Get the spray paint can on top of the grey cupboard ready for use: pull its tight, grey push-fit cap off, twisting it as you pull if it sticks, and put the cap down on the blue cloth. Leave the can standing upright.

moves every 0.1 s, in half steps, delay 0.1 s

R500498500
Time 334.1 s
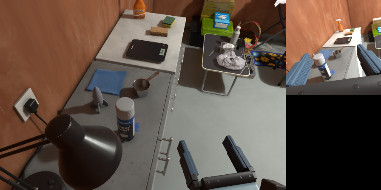C547 R538598305482508598598509517094e643539228

Re503508491
Re505520478
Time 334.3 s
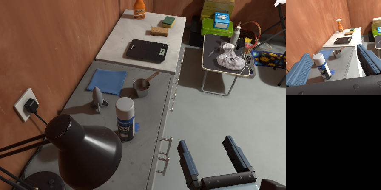C547 R538598306482508598598509517094e643540227

Re508528469
Re509530467
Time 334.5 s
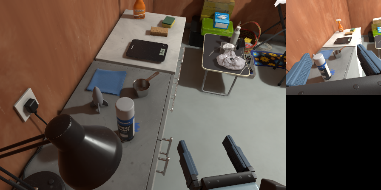C547 R538598305482508598598509517094e644543224

R500488500498500499500e510516482
R500472500492500497500e515484513
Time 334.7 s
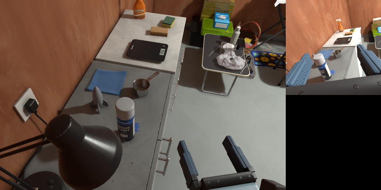C547 R538597305482508598598509517094e645545221

R500448500485500495500
R498420499477500492500
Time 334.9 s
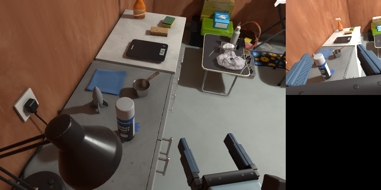C547 R538593305482513598598509517094e647540226

R499402502472500491500
R498394499470500490500
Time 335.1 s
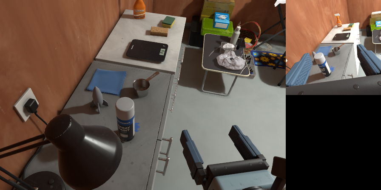C547 R538583305483524596598507516094e651530237

R498394499469500492500e524424618
R498394499469500492500e518444597
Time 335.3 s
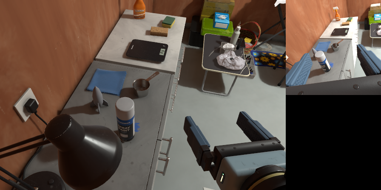C547 R537572305484535592599506515094e654522249

R499394502470500490500e514462572
R500394500470500490500e505470567
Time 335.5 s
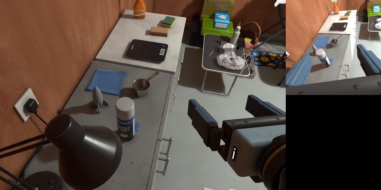C547 R537561305485546588599504515094e656518257

R497396514470498490500
R497400528472492489500
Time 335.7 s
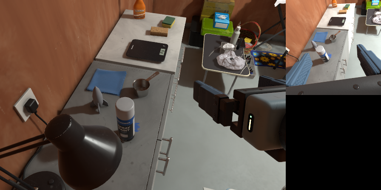C547 R537550306486556582599502515094e656514265

R496420545474484489500
R497458566476476490500e514468616
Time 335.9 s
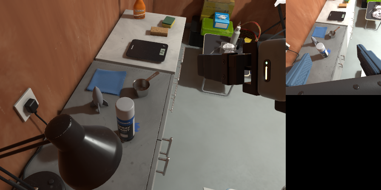C547 R537542310485564575598500520094e656511276

R494498576480472491500e524478592
R492528569484470492500e525488551
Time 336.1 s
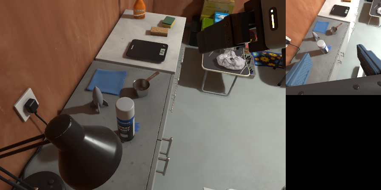C547 R536541319480571568595498530094e659508287

R491542558485470493500e525494525
R489550558485470493500
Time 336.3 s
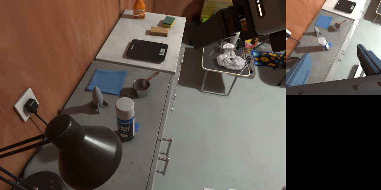C547 R536546325475575561591498541094e661507290

R486556556484468492500
R482562555484466492500
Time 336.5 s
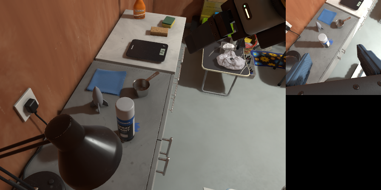C547 R534552331470579554586498551094e662507293

R475568555485464493500
R467576554491464495500
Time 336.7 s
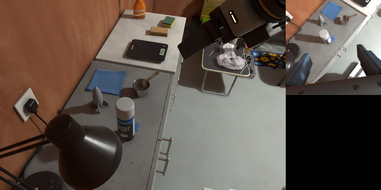C547 R532559336466583545579498562094e662507297

R463580555495466496500
R458584551497466497500
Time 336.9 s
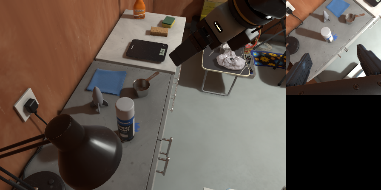C547 R528568342462584539570498571094e659506304

R455586548497466497500
R452588543497468497500
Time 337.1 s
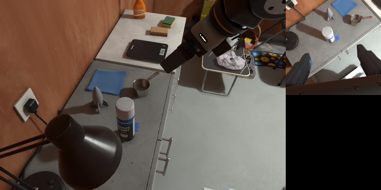C547 R523577347459585533561498579094e655506313

R451586541499468497500e454514607
R450588536499468497500
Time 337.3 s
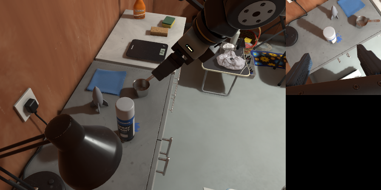C547 R518587352457586528551498586094e650508324

R451588534499468497500
R450590530497468497500
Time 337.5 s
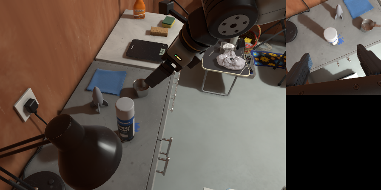C547 R513596355455586522541498591094e645511336

R450590530497468497500
R449592525497468497500
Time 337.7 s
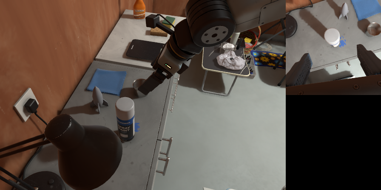C547 R508606359454587516530499595094e638515348

R449590519497470497500
R454584512497478497500
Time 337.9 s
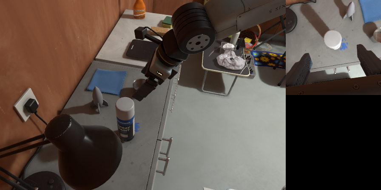C547 R502616361454588510519499598094e632521358

R461574508498484499500
R472552503500490500500
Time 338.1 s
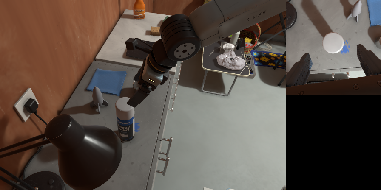C547 R498624362454589506513500599094e626527365

R482534504
R491512497500498500500
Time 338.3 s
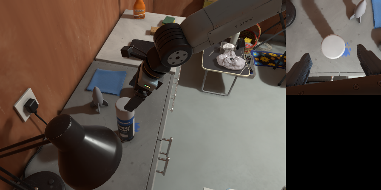C547 R496629362454589505511500599094e623529367

R498502499
hold
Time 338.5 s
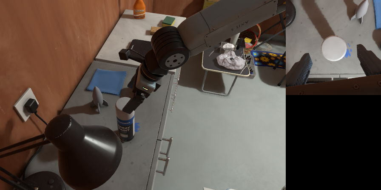C547 R495629362454589505511500599094e622529367

hold
R500496500
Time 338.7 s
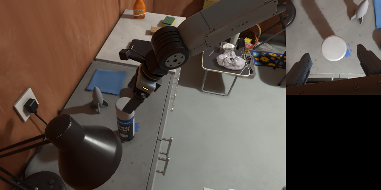C547 R496629362454589505511500599094e622529367

hold
hold
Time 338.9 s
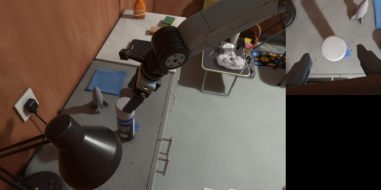C547 R495629362454589505511500599094e622529367

R501494498
hold
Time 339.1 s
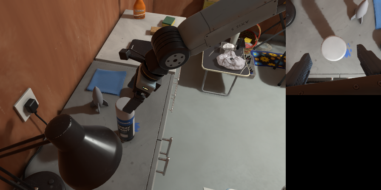C547 R496629362454589505511500599094e623529367

R500494500
hold
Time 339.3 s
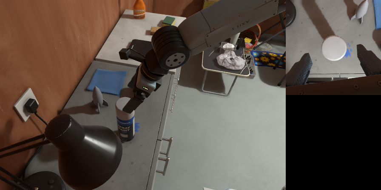C547 R496629362454589505511500599094e623529367

hold
R499498497
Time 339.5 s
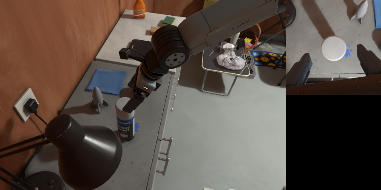C547 R496629362454589505511500599094e623529367

R494508498
R489520501
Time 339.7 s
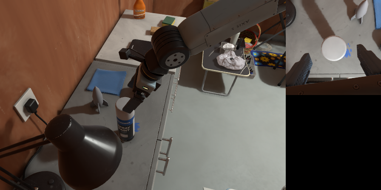C547 R495630362454589505511500599094e622530368

R482540503
R477554501500500500488e459522503
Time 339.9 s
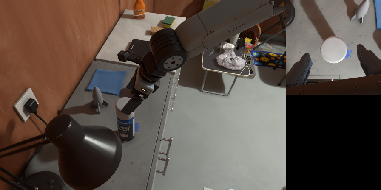C547 R493634363454589505511500599094e619531369

R476556503
R479546499
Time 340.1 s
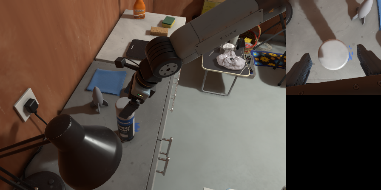C547 R491640363454589505511500599089e615534369

R485534501
R490520499
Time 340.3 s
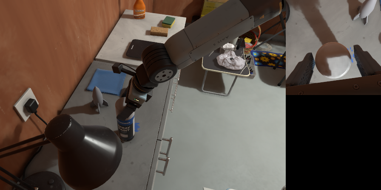C547 R489644363454589505511500599082e612536369

R496508501
hold
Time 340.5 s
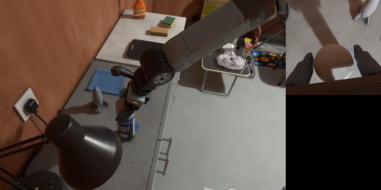C547 R488646363454589505511500599082e611537370

hold
R501496498500500500460
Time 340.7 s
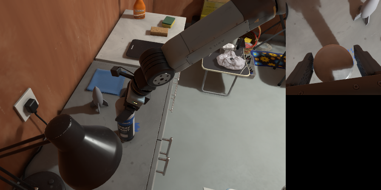C547 R488646363454589505511500599082e611537370

R501496498500500500460
R500496500500500500460
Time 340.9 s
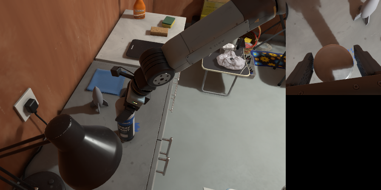C547 R488646363454589505511500599081e611537369

hold
R500498500500500500460
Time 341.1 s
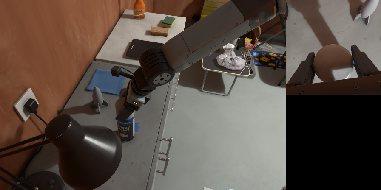C547 R488646363454589505511500599068e611537370

R501498498500500500490
R501498498500500500490
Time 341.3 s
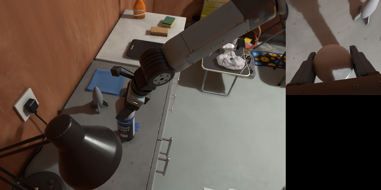C547 R488646363454589505511500599067e611537370

R501504498500500500490
R500508500
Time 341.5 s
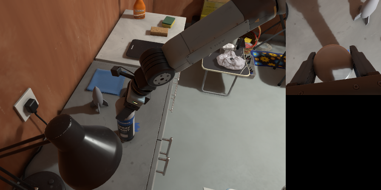C547 R488646363454589505511500599067e611537369

R500510500
hold
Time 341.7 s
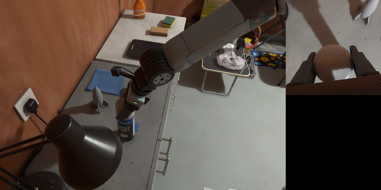C547 R488646363454589505511500599067e611537370

hold
hold
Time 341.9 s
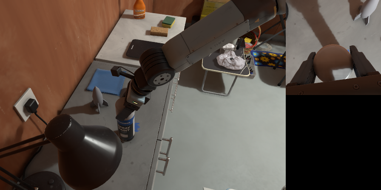C547 R488646363454589505511500599067e611537370

hold
R498372499
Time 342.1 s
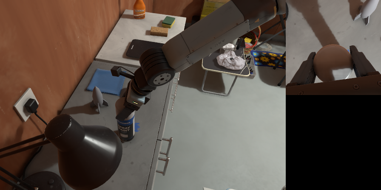C547 R488646363454589505511500599067e611537370

R498248499e586442476
R503268497
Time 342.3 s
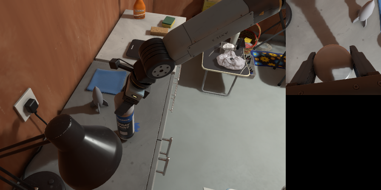C547 R489621364454588506512500599067e620531368

R499410496
R499486502
